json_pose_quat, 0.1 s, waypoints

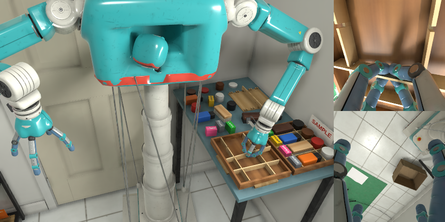R 354 -332 329, 0 0 -100, 0 100 0, 126, tips 0 -73 123, 72 0 123, 0 72 123, -72 0 123. L 167 359 32, 7 -27 -96, -80 56 -21, 3, tips 0 7 122, 8 0 122, 0 -9 123, -8 0 122. Base. Camera 918 -69 864, -79 10 -61, 12 99 0
{"right": {"position": [0.354, -0.332, 0.329], "rotation": [0.002, 0.002, -1.000, 0.002], "gripper": 0.126, "thumb": [0.000, -0.073, 0.123], "index": [0.072, 0.000, 0.123], "middle": [0.000, 0.072, 0.123], "ring": [-0.072, 0.000, 0.123]}, "left": {"position": [0.167, 0.359, 0.032], "rotation": [0.031, 0.446, -0.884, 0.137], "gripper": 0.003, "thumb": [0.000, 0.007, 0.122], "index": [0.008, 0.000, 0.122], "middle": [0.000, -0.009, 0.123], "ring": [-0.008, 0.000, 0.122]}, "base": [0.000, 0.000, 0.000]}

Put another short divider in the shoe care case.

{"right": {"position": [0.354, -0.333, 0.330], "rotation": [0.000, 0.000, -1.000, 0.000]}, "left": {"position": [0.167, 0.358, 0.030], "rotation": [0.030, 0.448, -0.884, 0.129], "gripper": 0.000, "thumb": [0.000, -0.007, 0.113], "index": [-0.014, 0.000, 0.106], "middle": [0.001, 0.014, 0.107], "ring": [0.012, 0.000, 0.108]}}
